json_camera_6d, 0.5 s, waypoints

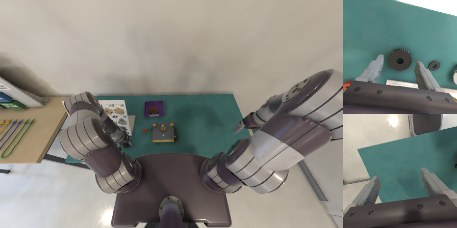R 391 90 609, 0 54 84, -100 0 0, 94. L -339 218 850, 0 55 84, -100 3 -2, 72. Base. Head 0 57. Camera 865, 0 -54 -84
{"right": {"position": [0.391, 0.090, 0.609], "rotation": [0.002, 0.842, -0.540, -1.000, 0.001, -0.003], "gripper": 0.094}, "left": {"position": [-0.339, 0.218, 0.850], "rotation": [0.035, 0.838, -0.545, -0.999, 0.028, -0.021], "gripper": 0.072}, "base": [0.000, 0.000, 0.000], "head": [-0.002, 0.995]}

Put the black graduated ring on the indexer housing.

{"right": {"position": [0.391, 0.090, 0.609], "rotation": [0.002, 0.841, -0.540, -1.000, 0.001, -0.004], "gripper": 0.094}, "left": {"position": [-0.339, 0.228, 0.867], "rotation": [0.035, 0.838, -0.545, -0.999, 0.028, -0.021], "gripper": 0.072}, "base": [0.000, 0.000, 0.000], "head": [-0.002, 0.995]}
